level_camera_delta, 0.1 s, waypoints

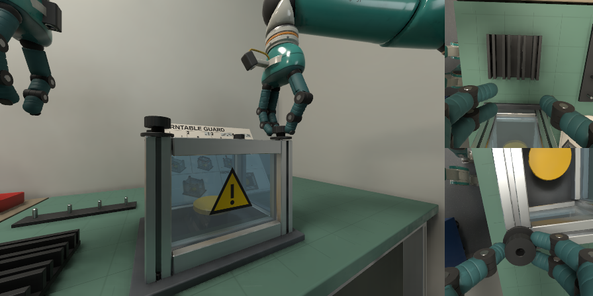R 115 -41 288, 0 100 0, -37 0 93, 23, tips 0 -20 145, 12 20 146, -12 19 146. L -267 -65 191, 0 100 0, -42 0 91, 43, tips 0 31 145, 12 -30 146, -12 -30 146. Base. Head -17 0. Camera 172, 0 0 100, 100 0 0

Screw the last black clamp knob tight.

R500499501500568500485t500512496i500493498m500492498 L500500500500500500499t500501500i500501500m500501500 B500500500 E501500
